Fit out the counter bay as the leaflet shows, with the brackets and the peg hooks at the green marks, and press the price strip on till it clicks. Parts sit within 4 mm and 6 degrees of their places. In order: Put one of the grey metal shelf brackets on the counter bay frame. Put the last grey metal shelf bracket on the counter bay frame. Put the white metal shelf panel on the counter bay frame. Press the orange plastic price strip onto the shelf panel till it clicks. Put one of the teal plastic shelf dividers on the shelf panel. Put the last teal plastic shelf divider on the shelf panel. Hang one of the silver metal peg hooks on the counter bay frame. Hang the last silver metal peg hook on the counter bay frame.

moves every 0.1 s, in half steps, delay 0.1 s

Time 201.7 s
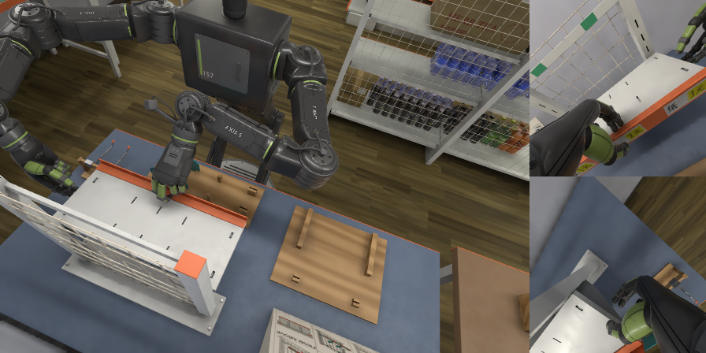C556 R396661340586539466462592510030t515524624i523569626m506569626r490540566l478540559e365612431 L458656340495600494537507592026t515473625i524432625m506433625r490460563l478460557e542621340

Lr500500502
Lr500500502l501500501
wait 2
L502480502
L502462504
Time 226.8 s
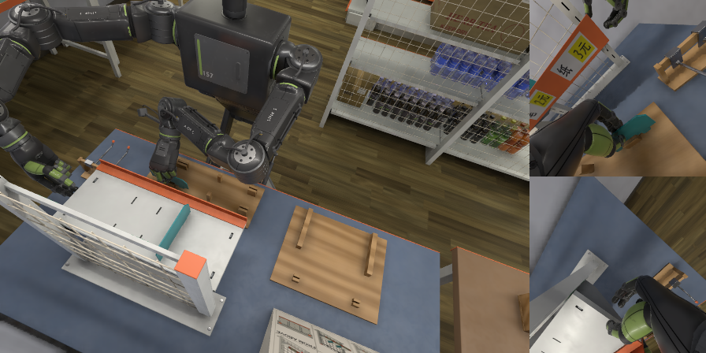C556 R396661340586539466462592510030t515524624i523569626m506569626r490540566l478540559e365612431 L444693373510599496535500594000t515459624i523447625m506446625r491460560l479461554e507637351

Lr500500497l500500498
L502496502
L502490502
L502484502r499499499l500499499
L502480500
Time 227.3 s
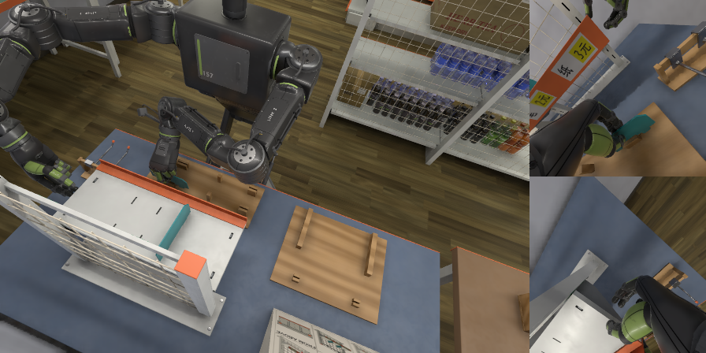C556 R396661340586539466462592510030t515524624i523569626m506569626r490540566l478540559e365612431 L444692373510599496535500594000t515459624i523446625m506446624r491460558l479460552e507636350

L504476500
L504474502r500499499l500499499
L504476502
L502476502
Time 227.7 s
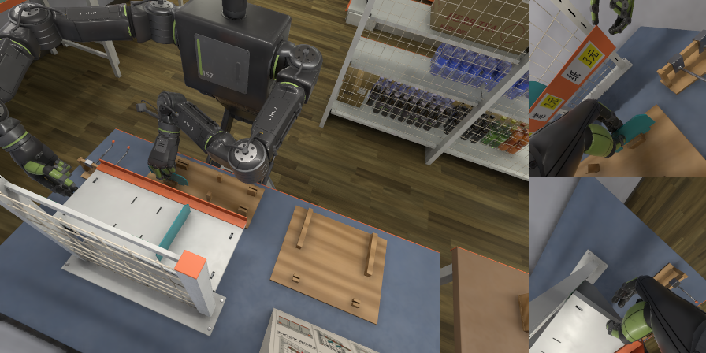C556 R396661340586539466462592510030t515524624i523569626m506569626r490540566l478540559e365612431 L444687373510599496535500594000t515459624i523446625m506446624r490459557l478459551e507634350

L502476502t502482493r500498499
L504478502
L504482502e498482496
L504488500e496474496
